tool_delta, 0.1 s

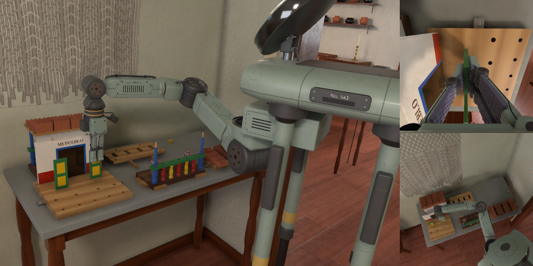R -329 496 1111, 0 100 0, 64 0 -77, 7. Base. Camera 590, 2 33 94, 100 -7 0

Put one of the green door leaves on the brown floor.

R519503474500500500493
